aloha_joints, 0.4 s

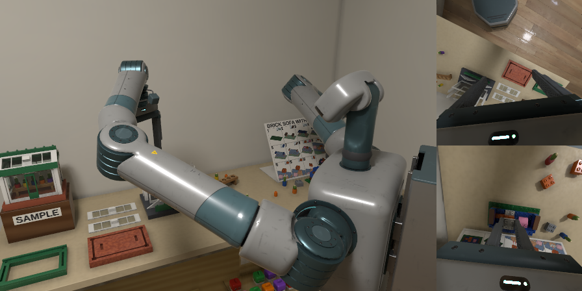R joints 118 32 106 90 -117 -62 -78, 304 -785 891, 0 0 -100, 54 84 0, 31. L joints 112 16 -83 67 105 -110 56, 668 82 1164, 0 0 -100, 0 100 0, 128. Torso joints 627. Base. Camera -84 763 1561, 53 -77 -35, -83 -55 -2
[1.952, 0.276, -1.445, 1.177, 1.834, -1.915, 0.969, 1.00, 2.058, 0.550, 1.842, 1.570, -2.037, -1.080, -1.368, 0.24, 0.627, 0.000, 0.000, 0.000]

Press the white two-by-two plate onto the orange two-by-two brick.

[1.952, 0.277, -1.445, 1.178, 1.835, -1.915, 0.969, 1.00, 2.025, 0.565, 1.878, 1.565, -2.012, -1.054, -1.375, 0.16, 0.627, 0.000, 0.000, 0.000]
